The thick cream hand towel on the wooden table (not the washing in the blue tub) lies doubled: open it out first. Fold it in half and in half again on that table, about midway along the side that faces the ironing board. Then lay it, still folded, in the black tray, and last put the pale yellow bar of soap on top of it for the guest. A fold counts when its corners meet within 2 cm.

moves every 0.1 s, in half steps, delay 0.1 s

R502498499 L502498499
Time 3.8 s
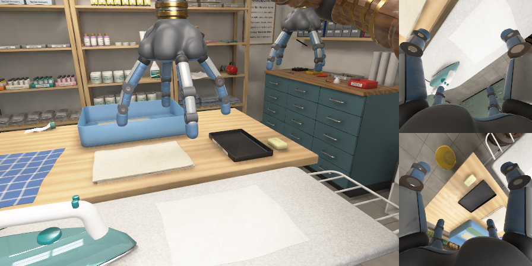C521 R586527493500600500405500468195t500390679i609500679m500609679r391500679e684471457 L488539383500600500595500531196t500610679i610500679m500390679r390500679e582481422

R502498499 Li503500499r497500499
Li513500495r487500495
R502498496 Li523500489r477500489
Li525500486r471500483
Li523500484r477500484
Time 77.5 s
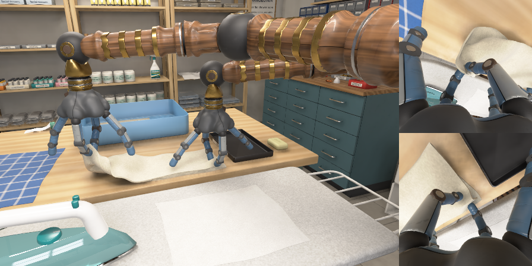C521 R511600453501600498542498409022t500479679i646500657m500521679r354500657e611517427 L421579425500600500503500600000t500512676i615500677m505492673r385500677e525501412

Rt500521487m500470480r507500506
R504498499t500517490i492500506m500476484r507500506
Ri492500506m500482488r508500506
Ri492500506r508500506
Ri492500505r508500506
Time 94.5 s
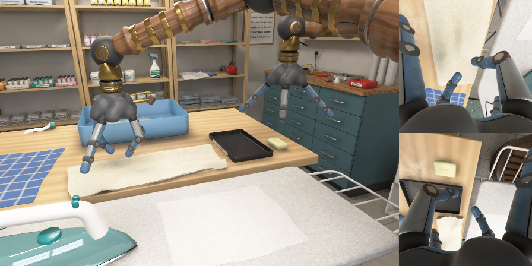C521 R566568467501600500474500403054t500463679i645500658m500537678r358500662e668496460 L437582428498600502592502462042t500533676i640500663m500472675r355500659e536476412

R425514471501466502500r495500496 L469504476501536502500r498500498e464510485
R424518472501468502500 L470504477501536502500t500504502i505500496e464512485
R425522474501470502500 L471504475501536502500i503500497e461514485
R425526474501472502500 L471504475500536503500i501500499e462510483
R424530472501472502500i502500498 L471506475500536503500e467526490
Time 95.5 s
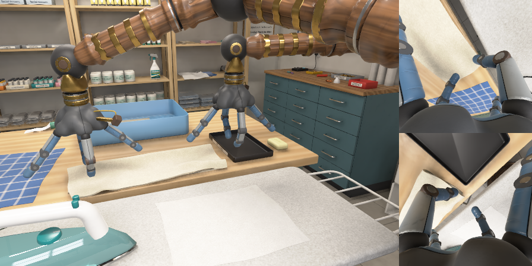C521 R524582453501600499530499405054t500463679i644500659m500537679r356500659e628506443 L420586416499600504547504412055t500537679i646500657m500463679r356500660e520480405

R459516486502486503500e453510458 L486500485501520502500
R477508493501492502500 L493498490501514502500e482508489
Le485506494
R503498498
hold
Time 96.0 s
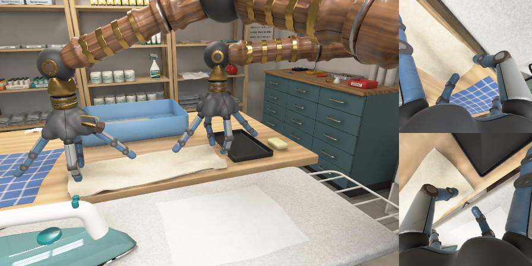C521 R514586450501600500541499409054t500463679i644500659m500537679r356500659e617507434 L415586413499600506531506405055t500537679i646500657m500463679r356500660e515480402

hold
R500516497 L499518498
R499538496 L496540498
R499548496 L495548496e481540495
R500544497 L496544498e480536493
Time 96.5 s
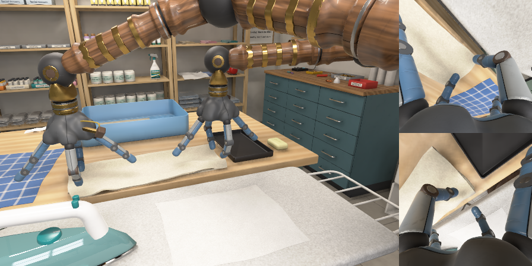C521 R514591450501600500541499409054t500463679i644500659m500537679r356500659e616510433 L415591413499600505531505405055t500537679i646500657m500463679r356500660e514484402

R504536495 L502534499e488534497
R505526496t500502500i502500498m500498500r498500498 L503524498t500498500m500502500r498500498e492532499
R503512500t500503499m500497499 L503510500498500501500t500497499i499500501m500505498e489520496
R502502503t500507497i499500501m500491497r501500501 L501500502t500498500i499500500m500502500e489516496
R503498500498500501500t500503500i503500498m500497500r498500498 L500496503m500502500r497500497
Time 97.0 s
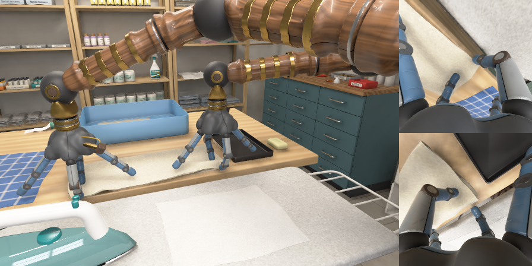C521 R513600450501600500541500409051t500465679i643500660m500536678r356500660e615515432 L414600413499600505531505405052t500536679i646500657m500464679r357500661e512489402

R503500500t500504499i501500499m500495498r499500499 L502498503497500500500t500494498i497500503m500509497r499500499
R502498503t500498502i503500497m500502502r497500497 L501498502t500499501i501500499m500501501r496500497
R502498503t500502501m500498501 L501498502497500500500t500496501m500503501
R501498502m500499502 L501496502m500501502
R501498502499500498500t500503501m500497501 L501496504497500500500t500495500m500503501
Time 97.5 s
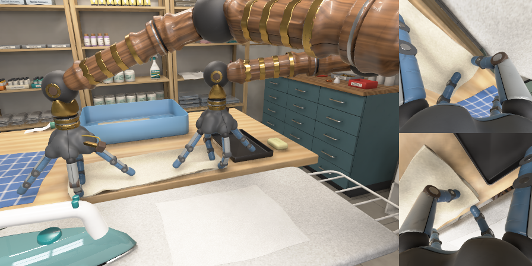C521 R513600451500600499541499409043t500469678i643500661m500532678r358500661e615515431 L413600414499600503531503405043t500532679i643500660m500470678r356500660e512491402

R501498502t500504500m500496500 L501496504496500498500t500494500m500504501
R501498502t500504501m500495500 Lt500494500m500504501
R501498502497500500500t500504501m500494500 L502498503497500500500t500495500m500504500
R503498500t500504500m500495500 L502496503494500499500t500494497i505500496m499509496r501500501
R503500500t500505500m500494500 L502498503494500499500t500486492i502500499m500521489r506500505
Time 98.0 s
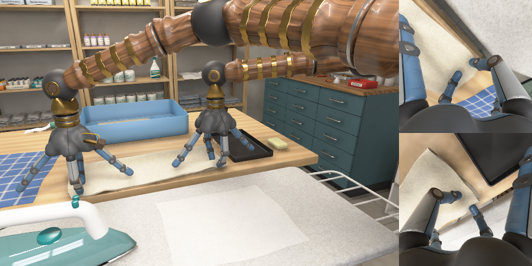C521 R512600452501600498541497409032t500475679i643500661m500527679r358500661e613516429 L413600416500600500531500405029t500524679i640500663m500475679r354500658e511493402

R503500500497500500500t500506499m500494499 L501498502496500498500t500479488i497500502m500530482r507500506
R501498502t500505500m500493499 L500496503496500498500i492500506r508500506
R503500500t500504498m500492496 L500496503t500491495i492500506m500513492r508500506
R504500499t500512494i500500499m500480490r499500499 Lt500492496i492500506r508500506
Rt500519489i496500503m501471482r504500503 L504496499t500508507i510500492m500488510r491500493
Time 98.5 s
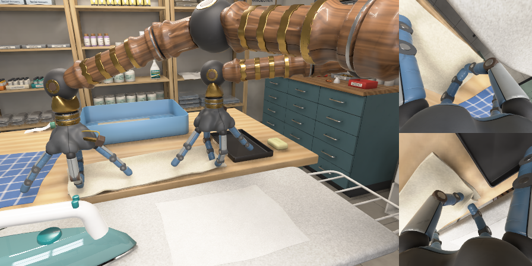C521 R511600453501600496541496409021t500481679i643500661m499522680r358500661e611516427 L413600417502600496531495405000t500510672i636500666m500495669r363500665e510496401

Rt500518489i493500506m501472482r507500506 Lt500507505i511500491m500490507r490500492
Rt500513491i494500505m501479485r508500506 Lt500497500i505500496m500502501r496500497
Rt500513491i495500503m501479485r505500504 Lt500496502i505500495m500496504r496500496
Ri496500503r504500503 Lt500493502m500498503
Ri497500502r504500503 Lm500497505
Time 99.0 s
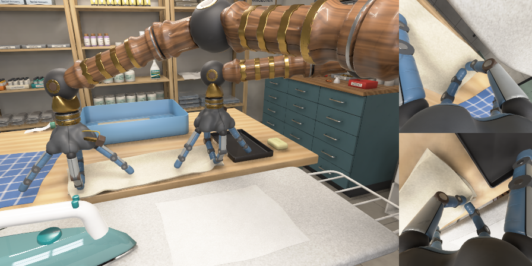C521 R511600453502600496541496409001t500489675i632500669m499510674r367500668e611516427 L413600417502600496531495405000t500511676i641500661m500491674r358500661e510496401

Rr503500502 Lt500496501m500501502
Lt500496500m500503501
Lt500495501m500504500
Ri499500501 Lt500494500m500505500
Lm500506502
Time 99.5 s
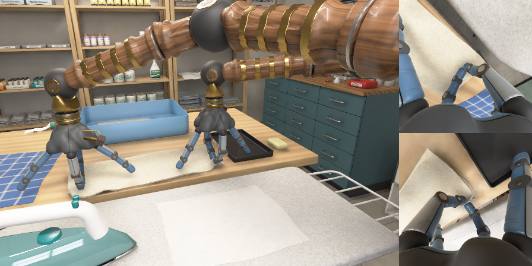C521 R512600453501600496541496409001t500489675i629500671m499510674r373500672e611516427 L413600417502600496531495405000t500506680i646500657m500490679r354500658e510496402

Lt500496499m500507501
Ri500501500 Lt500494497m500510497
Ri501500499 Lt500482491i497500503m500519487r504500504
Lt500473485i494500505m500531477r507500506
Lt500469482i492500506m500536472r508500506
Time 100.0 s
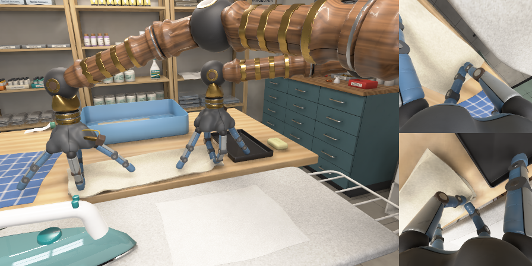C521 R512600453501600496541496409001t500489675i627500673m499510674r373500673e611516427 L413599417501600496531496405000t500506682i645500658m500493682r356500659e510495401

Li492500506m500537473r508500506
L503500498i492500506r508500506
Li492500505r508500505
Li492500505r508500505
Li492500505r508500505
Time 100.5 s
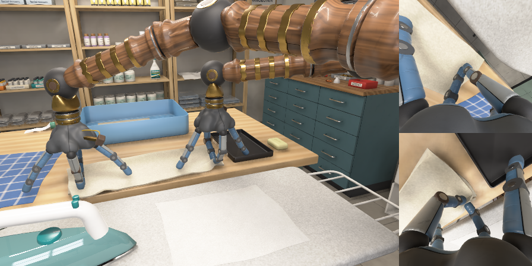C521 R512600453501600496541496409001t500489675i624500674m499510674r373500673e611516427 L413599417501600496531496405000t500504681i634500666m500492682r367500668e510496401

Li493500504r508500505
Li493500504r508500505
Li493500504r509500504
R506498498 Lr507500503
Li495500503r506500502
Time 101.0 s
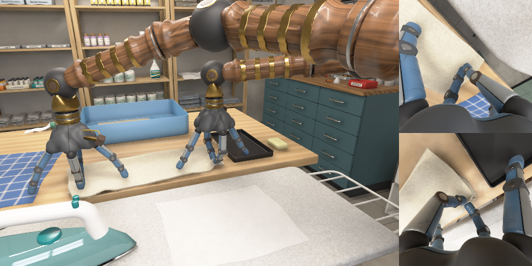C521 R512600453501600496541496409001t500489675i624500674m499510674r373500673e611516427 L413599417502600496531496405000t500504681i623500673m500492682r379500675e510496401

Li495500503
Li495500503
hold
hold
hold
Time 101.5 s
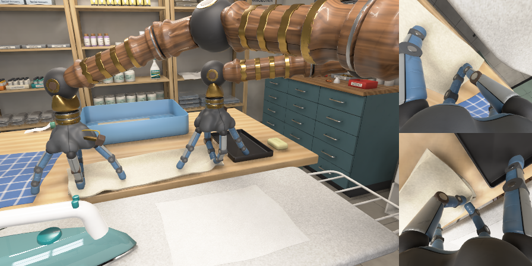C521 R512600453501600496541496409001t500489675i624500674m499510674r373500673e611516427 L413599417502600496531496405000t500504681i616500677m500492682r385500677e510496401

L503494498t500473483m500537473r499500500
L503486498t500485491i508500496m500520487r492500497
L503482498t500509498i517500491m500494496r481500490
L503480498t500529498i529500481m500476497r477500486
L505482496503500500500t500529499i523500484m500475499r478500485
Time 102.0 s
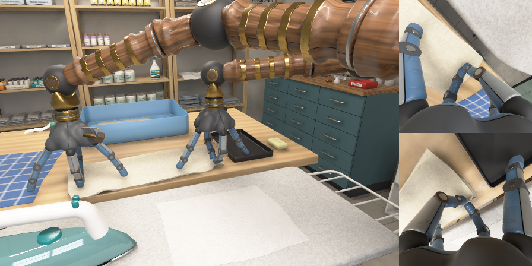C521 R512600453502600496541496409001t500489675i624500674m499510674r373500673e611516428 L413597417502600496531496405000t500507680i626500672m500490680r373500671e511494402

L505486494504500502500t500522500m500476501
L504492489507500502500t500510499i506500495r492500493
L506494488510500503500e495484494
L506498485511500504500
L507500482511500504500
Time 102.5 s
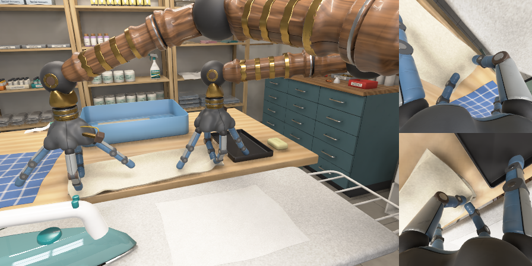C521 R512600453502600496541496409001t500489675i624500674m499510674r373500673e612516428 L413595415500600502531502405052t500536679i646500657m500464679r355500658e512489402

L508500484511500504500
L508502484511500504500
L506510491
L505516496
L503520498
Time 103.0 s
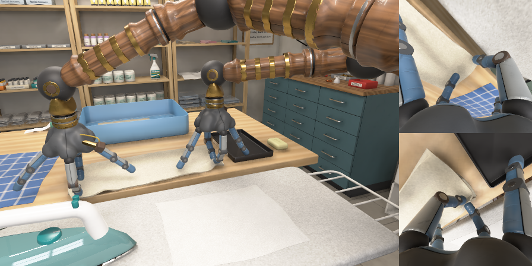C521 R512600453501600496541496409001t500489675i624500674m499510674r373500673e611516428 L414598412497599510531511406053t500536679i646500657m500464679r354500657e513484402

L502518499t500498500m500503499
L503510500503498500500t500498499i499500501m500505498r501500501
L503500500t500493498i497500503m500511496r503500503
L503498500501500502500t500496500i500501500m500504500r499500500
L501498502501500502500i501500499m500502501
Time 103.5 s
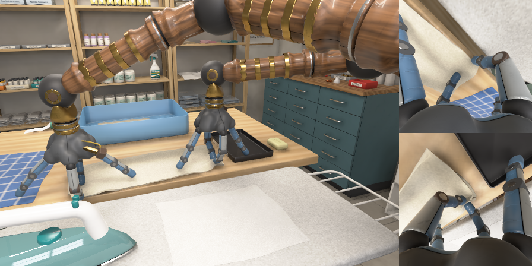C521 R512600453501600496541496409001t500489675i624500674m499510674r373500673e612516428 L414601412497599512532512406043t500532677i645500659m500470677r356500659e512487402

L501498502504500502500t500498501m500501502e490502493
L501498502t500497501m500502502
L501498502503500500500t500496501m500503501
L501498504504500502500t500496500m499504500e497520502
L501498504504500502500i499500500m500504498r501500501
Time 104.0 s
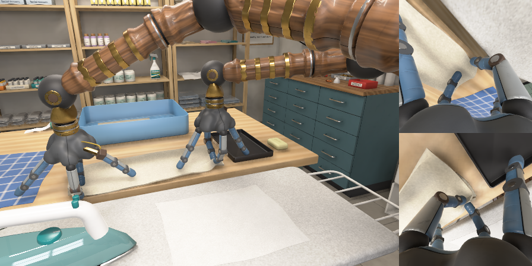C521 R512600453501600496541496409001t500489675i624500674m499510674r373500673e611516428 L414601413496599514532515406036t500529680i646500657m501473679r353500657e512485401

L502500506504500502500t500487494i496500503m499516492r503500503
L500500507507500502500t500479489i493500506m500527485r507500506
R505498496 L500500507508502504500t500475486i492500506m500528483r509500508
L498500511510502503500i492500506m500518489r508500507
L496498515511500504500i492500506m500507496r508500506e498512501
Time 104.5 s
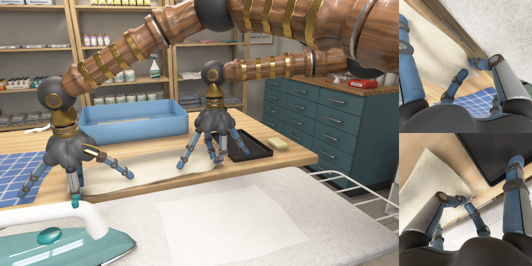C521 R512600452501600496541496409001t500489675i624500674m499510674r373500673e611517428 L414601412494598518531518407007t500526678i639500663m500500665r361500663e512485401

L497496520t500478488i492500505m500501501r508500506
Li492500505r506500504
R503500500 L497498522t500477488i492500505
Lt500474487i492500505m500502500r501500500
Lt500472486i492500504m500504499
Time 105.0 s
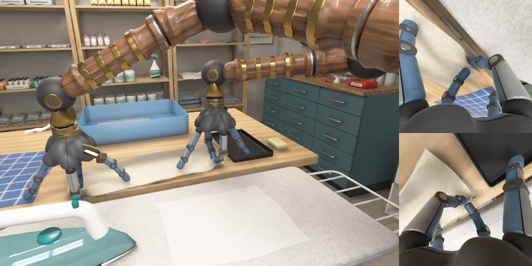C521 R512600453501600496541496409001t500489675i624500674m499510674r373500673e611517427 L414601412494598519532520407005t500528680i626500672m500503664r374500673e513486402

Lt500471485i491500504m500505498
Lt500471484i492500504
R502500499 L497502520t500471484m500503499
Lt500471484
Lr494500496
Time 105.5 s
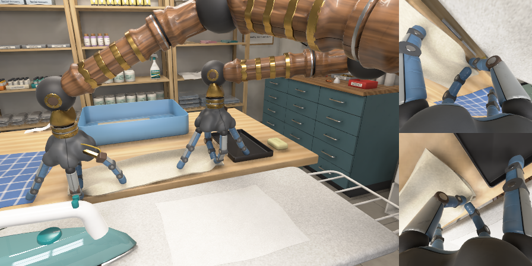C521 R512600453501600496541496409001t500489675i624500674m499510674r373500673e611517427 L414601412494598519532520407000t500525681i617500676m500507664r377500675e513486402

Lm500502499
L499500518t500474486i502500499m500499501r497500498
L501500512t500484491i514500493m500487507r488500492
L502496506t500495496i517500491m500475513r480500486
L504492505t500506498i522500486m500467514r482500487
L505486504503502500500t500500499i516500489m500476511
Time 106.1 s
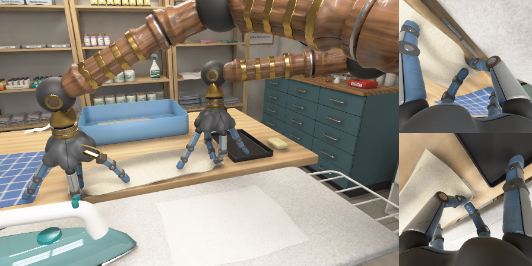C521 R512600453502600496541496409001t500489675i624500674m499510674r373500673e611517427 L414601412493598520531521407014t500525680i630500670m500492672r366500668e513485402

R506496498 L506480501496502498500t500503499i514500489m500483505
R505496496 L502476496490500497500t500508499m500486501r495500496
L502478496489498498500t500509500i503500497m500490500
R504498495 L500482497489498498500r495500496
L501482502489500496500i502500498r495500495
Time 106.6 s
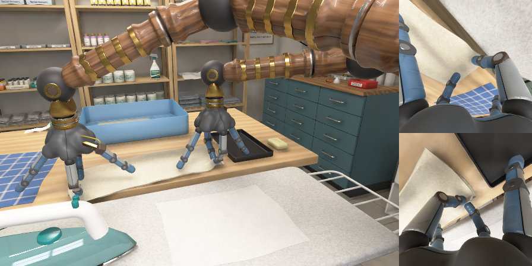C521 R512600453501600496541496409001t500489675i624500674m499510674r373500673e612516428 L414596412495599512532513406050t500535679i644500660m500465679r358500661e515486403

L502480503489500496500t500501500
R506498501 L504482505488500497500e492518499
L502482503488502497500e489516496
L501482502489502496500
R505498496 L502488499493500498500
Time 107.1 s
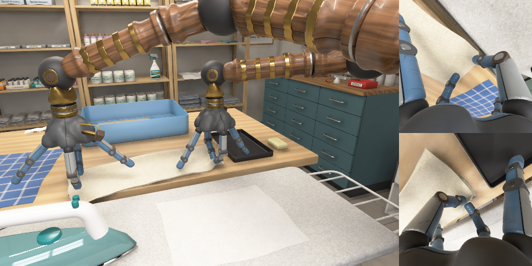C521 R512600453501600496541496409001t500489675i624500674m499510674r373500673e612516428 L414592412499600502531502405052t500536679i644500659m500464679r354500657e515487404

hold
L503496498500500500500
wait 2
L506506491489500496500t500499499i502500498m500502499
L508516484477500493500t500495498i500500499m500508497r503500503
L508522484477500493500t500499500i502500498m500502499r500500501
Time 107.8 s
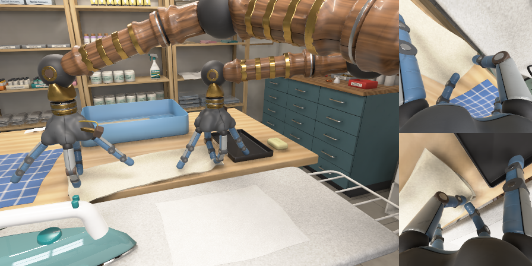C521 R512600453501600496541496409001t500489675i624500674m499510674r373500673e612516428 L414591411501600497532496405051t500536679i644500659m500465679r354500657e514490403

L508522487484500495500t500495498i501500499m500508497r503500503
L506520491490500497500t500491496i498500501m500513494r508500506
L506520498t500489495i494500505m500516493r510500508
L500510510t500504503i505500495m500494504r495500496
L495502524i510500491m500488506r488500490
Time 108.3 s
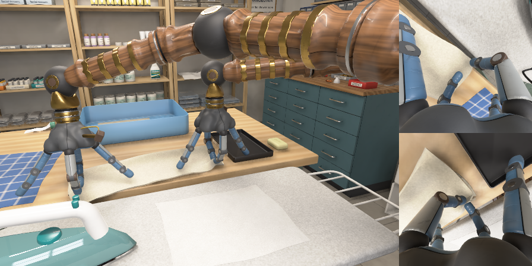C521 R512600453501600496541496409001t500489675i624500674m499510674r373500673e612516428 L415598408506598483531482407027t500525674i637500665m500479673r365500666e512500403

L492498529i510500491e469522479
L492498529i508500493r495500496e467522477
L492496529i505500496m500496501r498500498e469524476
L495496524i505500496m500496502
L500498513i501500499r499500499
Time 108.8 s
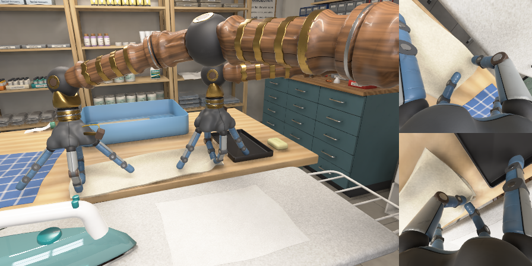C521 R512600453501600496541496409001t500489675i624500674m499510674r373500673e612517428 L413599416506598483531482407045t500534679i645500659m500469678r355500658e507503399

L502498503m499496502
Li500500499m499496501
hold
Li503500497
Lt500502500m499494501
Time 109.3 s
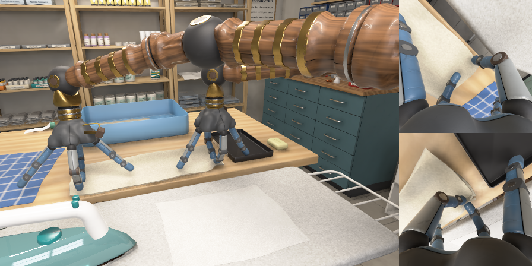C521 R512600453501600496541496409001t500489675i624500674m499510674r373500673e612517428 L412599418506598483531482407047t500534679i642500661m500467679r354500657e506504399

L503498500504500502500t500507500m500487501
L502498503507500502500m500486501
L501498504510500503500i504500496m500487501
L501500504510500503500m500490501
L501500504507500502500
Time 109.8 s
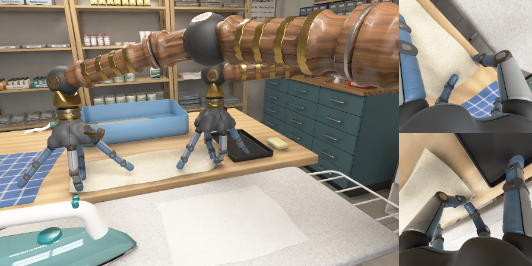C521 R512600453501600496541496409001t500489675i624500674m499510674r373500673e612517428 L412599419504599488531487406063t500540679i643500660m500458678r354500657e507502400

L502500503507500502500m499495501
L503502500512500506500m499497501
L503506498518500507500m499499501
L504506495520500507500
L504504495519500508500t500498500i503500497m500499501
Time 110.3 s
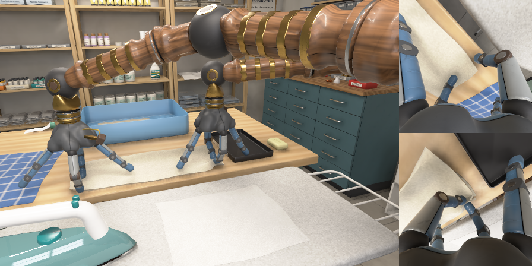C521 R512600453502600496541496409001t500489675i624500674m499510674r373500673e612517428 L411600420501600499531499405066t500541679i643500660m500455678r354500657e510498402

L503502498511500504500m500503501
L501500502506500501500t500495499m500504500e488502491
L501500502t500496500m500505500
L501500502t500495500m500505500
L503498500501500502500m500505500
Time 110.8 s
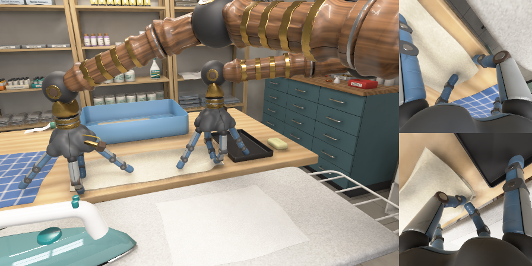C521 R512600453501600496541496409001t500489675i624500674m499510674r373500673e612516428 L411601421497600509531510405058t500536679i642500661m500459679r354500657e511493402

L503498500t500495500m500505500
L502500503503500500500m500505500
Lt500495500m500505500
L501498502501500502500m500505500
L501498502501500502500t500495500m500505500
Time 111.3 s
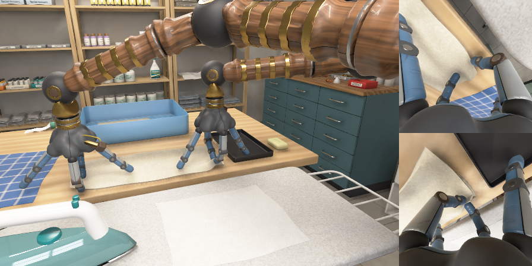C521 R512600453501600496541496409001t500489675i624500674m499510674r373500673e612516428 L411601422497599511531511406045t500530679i642500661m500466679r354500657e511493402

L501498502504500502500m500505500
L501498502t500495500m500505500
L502498503504500502500m499505500
L503498500504500502500t500495500m499505500
L503498500504500502500m500505500
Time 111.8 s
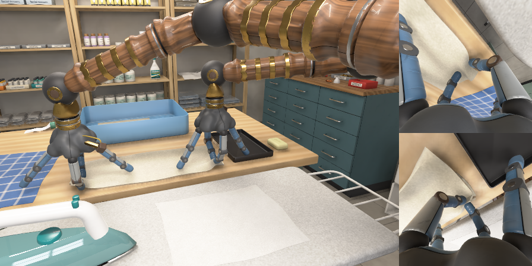C521 R512600453501600496541496409001t500489675i624500674m499510674r373500673e612516428 L410601423495599514531515406031t500523679i642500661m500472679r354500657e512492402

L501498502506500501500t500495500m500506500
L501498502506500501500m500506500
L501498502507500502500m500506500
L503498500m500503499
Lt500491496i502500498m500513493r504500503
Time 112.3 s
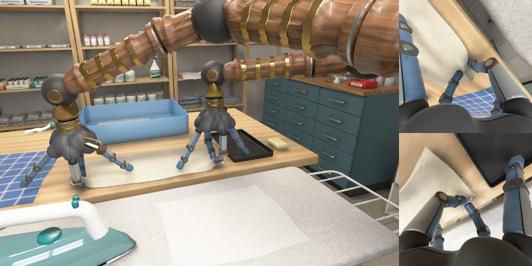C521 R512600453501600496541496409001t500489675i624500674m499510674r373500673e612516428 L410601424494598519531520407020t500518679i642500661m500479680r354500657e511491402

Lt500485492i498500502m500521488r507500506
Lt500483490i494500505m500524485r508500506
Lt500484489i492500506m500522485r508500506
Li492500506m500522485r508500506
Li493500505r508500505
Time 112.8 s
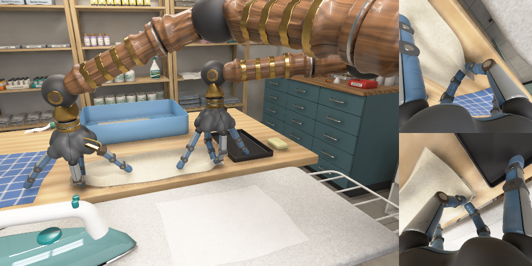C521 R512600453501600496541496409001t500489675i624500674m499510674r373500673e612516428 L410601424494598519531520407003t500511676i637500665m500489674r362500664e511491402

Li494500504r508500505
Lr508500505
Li496500502r508500505
Li497500502r508500505
Li496500502r509500504
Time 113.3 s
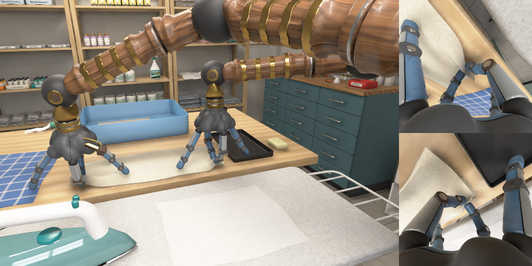C521 R512600453501600496541496409001t500489675i624500674m499510674r373500673e612516428 L410601424494598519531520407003t500511676i628500671m500489674r374500671e511491402

Li496500502r508500504
R503490500 L503490500497500500500i497500501r506500503
R503472508500504500500 L501470504492500499500i497500502
R502452516503508500500 L499450508488500497500i496500502e488506494
R503436523504508502500 L496432511484500495500t500484490e483504488
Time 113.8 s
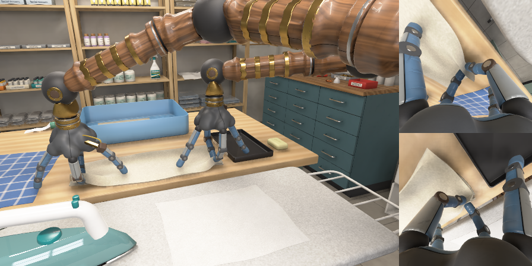C521 R512597454502600496540496408001t500489675i624500674m499510674r373500673e611515428 L410599425495598517531517406002t500511676i623500674m500489674r384500677e512491402

R503428523504510502500 L496420511481498495500i498500501e478510487
R502422519504510502500 L497418510482500493500i498500500e475508481
R503418508503506500500 L500416503486500495500e477494480
R508410497503504500500m500481487 L504408492493500498500i498500501
R510404487 L506398485i497500501
